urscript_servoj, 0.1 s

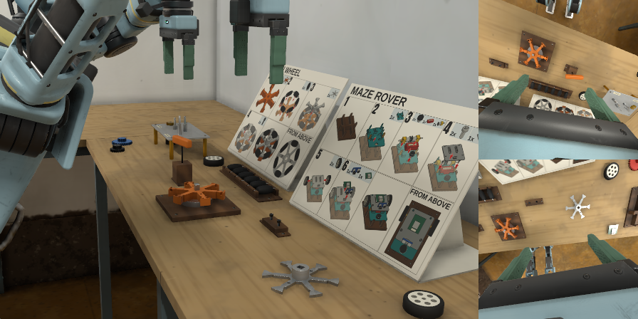R joints 13 136 40 99 134 -93 35, 443 -311 324, 0 0 -100, 0 -100 0, 110. L joints 137 21 -68 95 -73 115 -99, 455 82 285, 0 0 -100, 0 100 0, 110. Torso joints 330. Base. Camera -13 -1146 430, 44 86 -26, 89 -45 2
servoj([0.2293, 2.3738, 0.6928, 1.7361, 2.3439, -1.6239, 0.6045]) # right
rq_move(0) # right
servoj([2.3852, 0.3660, -1.1837, 1.6602, -1.2667, 2.0095, -1.7326]) # left
rq_move(0) # left
set_torso([0.330])
set_base([0.000, 0.000, 0.0000])

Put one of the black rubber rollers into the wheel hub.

servoj([0.2309, 2.3738, 0.6934, 1.7379, 2.3447, -1.6243, 0.6061]) # right
servoj([2.3856, 0.3672, -1.1831, 1.6626, -1.2655, 2.0099, -1.7311]) # left
set_base([0.015, -0.012, -0.0647])
